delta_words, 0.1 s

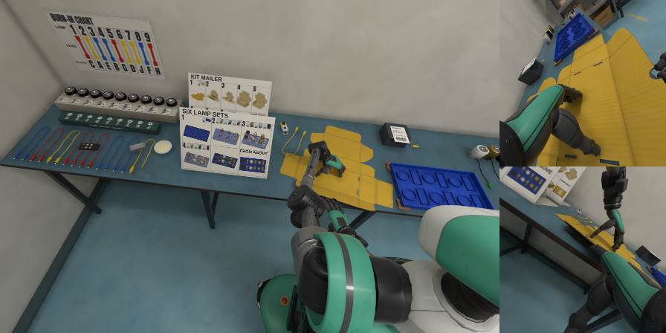R 379 966 396, -14 94 30, 1 -30 95, 96, tips 15 -37 106, 26 139 101, 5 147 109, -17 141 102, -37 121 87. L 435 932 618, 3 100 0, -100 3 -4, 96, tips 15 13 122, 21 -106 124, 2 -110 125, -13 -107 122, -28 -104 102. Base. Camera 1746, 4 82 58, 100 -5 0

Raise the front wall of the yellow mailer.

R right 5 up 15 away 12 tipaway 0t500500500i500500500m497505494r500500500l500500500 L left 1 down 11 near 1 tipnear 1 tipleft 1 close 5t501493502m500502501 B500500500
